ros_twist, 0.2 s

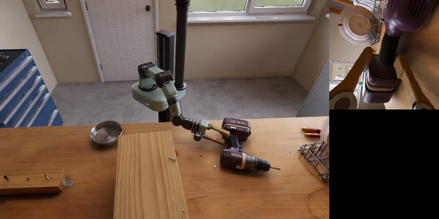R 100 537 953, -37 91 -18, 7 -17 -98, 45. Camera 719 747 1646, -55 -51 -66, -68 74 -1

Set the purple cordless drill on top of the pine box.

twist: {linear: {x: -0.033, y: 0.082, z: -0.040}, angular: {x: 0.00, y: 0.00, z: 0.00}}
gripper: {position: 0.045}
